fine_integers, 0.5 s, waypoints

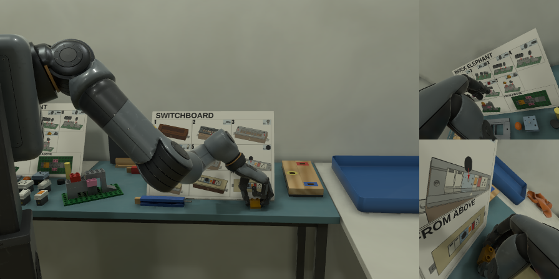R 133 -711 777, -1 1 -100, -37 -93 0, 25, tips 16 26 123, 25 67 125, 6 68 124, -13 41 62. L 603 -59 1043, 0 0 -100, -100 0 0, 96, tips 17 13 122, 29 -106 123, 6 -107 125, -18 -107 121. Base. Camera -830 -177 1286, 89 -36 -27, -38 -92 -3
13253,-71142,77672,-30787,5922,123,2491,1630,2612,12338,2538,6745,12472,560,6761,12446,-1324,4074,6239,60340,-5869,104349,22210,-22213,16,9600,1685,1263,12196,2906,-10597,12349,560,-10689,12459,-1799,-10703,12099,0,0,0

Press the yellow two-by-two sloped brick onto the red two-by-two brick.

13894,-70380,80119,-30835,5653,120,1018,2162,6537,10516,2338,4452,11670,560,4657,11543,-1328,4174,5759,60348,-5874,104369,22210,-22213,19,9600,1684,1263,12196,2906,-10597,12349,560,-10689,12459,-1799,-10703,12099,-6,-1,2
